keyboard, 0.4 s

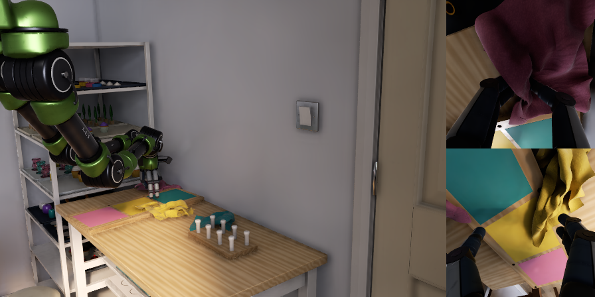R -295 520 1674, 0 100 4, 26 3 -97, 120, tips 0 -69 145, 12 68 147, -12 68 147. L -345 585 1906, 0 100 0, 97 0 25, 0, tips 0 13 143, 12 2 144, -12 2 145. Base. Camera 1383, -1 21 98, 100 3 0

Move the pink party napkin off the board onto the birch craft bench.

R> a25 f7 w19 k2 e11
